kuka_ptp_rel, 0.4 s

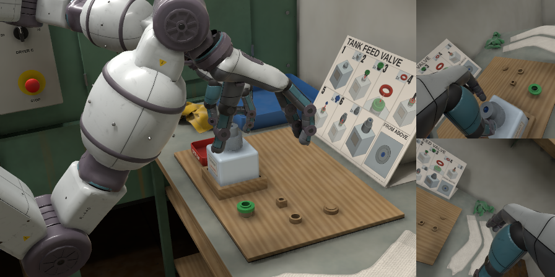R joints 38 -23 -10 128 -27 -111 -7, 601 -33 324, 1 0 -100, 100 0 1, 119, tips 21 -13 152, 30 130 154, 6 130 155. L joints 57 73 -55 113 60 -47 21, 634 364 170, -1 0 -100, -93 36 0, 30, tips 22 -23 153, 22 -93 154, 9 -54 91. Torso joints 520. Base. Camera 388 -864 732, 13 89 -43, 98 -18 -7

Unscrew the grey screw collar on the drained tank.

R: PTP_REL {A1 -0.05, A2 0.01, A3 0.01, A4 -0.06, A5 0.02, A6 0.05, A7 0.02}
L: PTP_REL {A1 3.73, A2 -0.89, A3 -2.63, A4 -6.20, A5 22.74, A6 0.90, A7 -35.66}
L: GRIP(31.9)
